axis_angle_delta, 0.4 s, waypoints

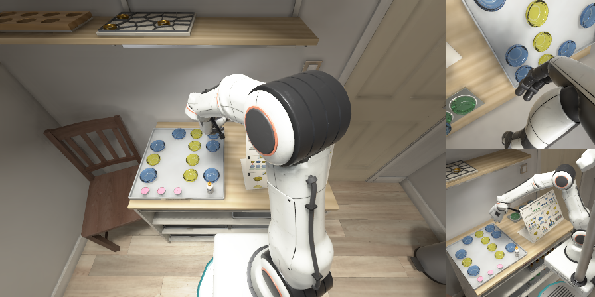R 669 140 238, 64 -65 -41, 15 63 -76, 76, tips 21 17 177, 33 114 178, 9 114 178, -14 58 93, -30 56 85. Base. Head 0 50. Camera 19 157 828, 64 0 -77, 0 -100 0

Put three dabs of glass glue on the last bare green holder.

position: -6.6 1.0 1.8; rotation: -0.71 0.40 0.58 15.0; gripper: 6.9; thumb: 0.0 0.3 0.0; index: 0.0 -0.3 0.0; middle: 0.0 -0.3 0.0; ring: 0.0 0.0 0.0; little: 0.1 0.0 0.0
base: 0.0 0.0 0.0
